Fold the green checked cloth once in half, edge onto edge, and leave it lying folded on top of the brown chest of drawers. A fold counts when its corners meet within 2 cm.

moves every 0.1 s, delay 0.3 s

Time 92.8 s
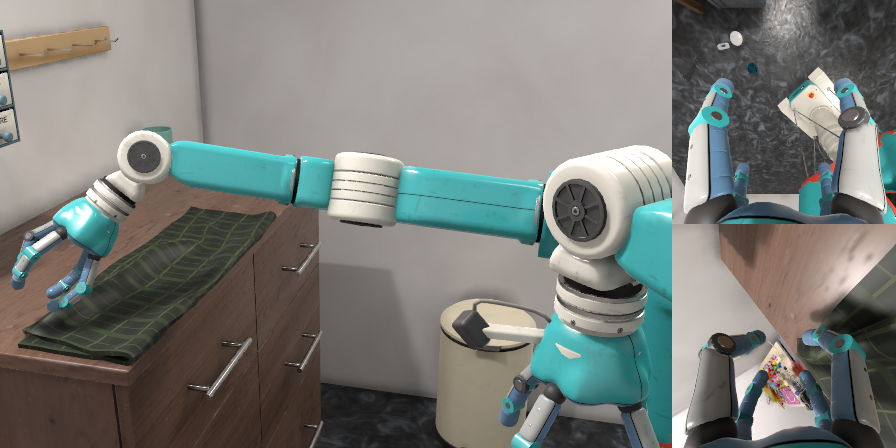C520 R403596452436569466575545451057t500465623i535500624m500535623r465500623e509571471 L547591360500600500447500585126t500573623i573500623m500427623r427500623e591553306

R501510500
R501506501
hold
hold
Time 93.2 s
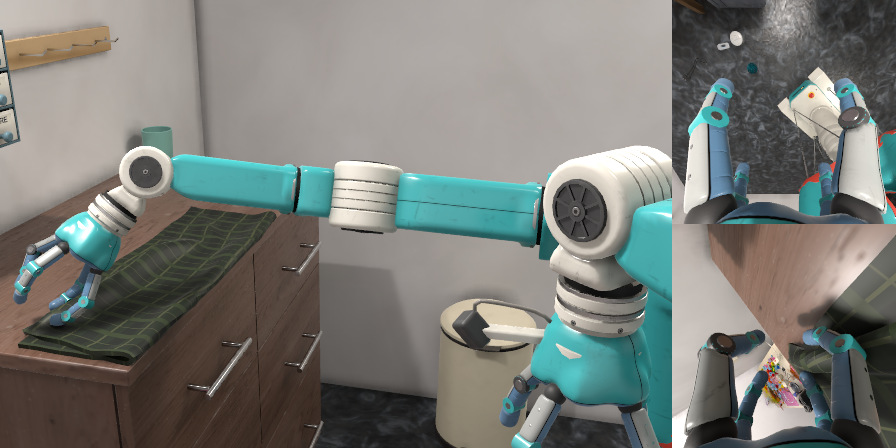C520 R403601452436569466575545451058t500464623i536500624m500536623r464500623e509574473 L547591360500600500447500585126t500573623i573500623m500427623r427500623e591553306

hold
R501499500t500503500i497500500m500498500r503500500
R502500500t500506499i491500498m500491498r509500498
R503501500t500503500i496500500m500497500r504500500
R503501501t500505499i492500498m500493499r508500498
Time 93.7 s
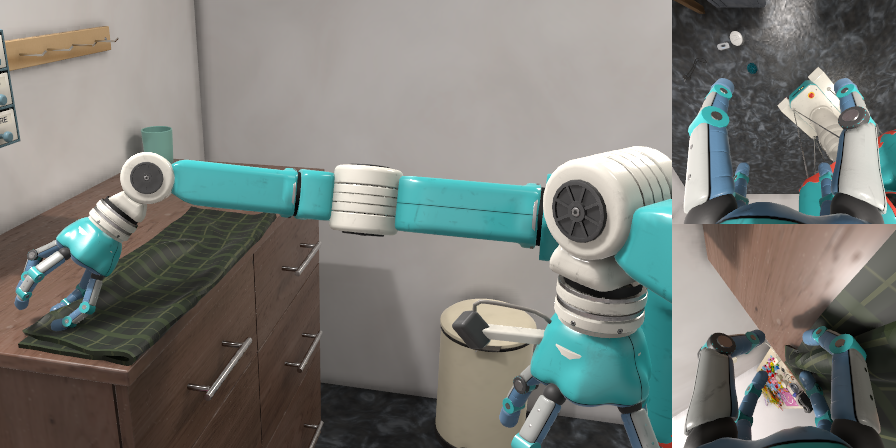C520 R403602452436569466575545451058t500464623i536500623m500536623r464500623e509575474 L547591360500600500447500585126t500573623i573500623m500427623r427500623e591553305

Rt500514495i480500493m500481493r520500493
R502500500t500504500i496500500m500496500r504500500
R503500500t500502502i500500502m500499502r500500502
R503500501t500499503i503500504m500502504r497500504
